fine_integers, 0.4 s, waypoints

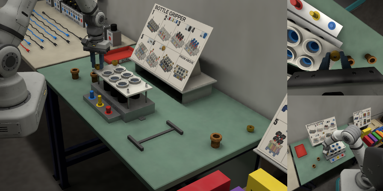R 371 373 966, 0 0 -100, -91 42 0, 28. Base. Camera 451 -1243 1731, 7 86 -50, 100 -8 1
37059,37298,96642,16879,-26480,20,2841,0,0,0

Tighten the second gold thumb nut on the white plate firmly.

36988,37330,96631,16858,-26497,20,4341,-27,1,-2
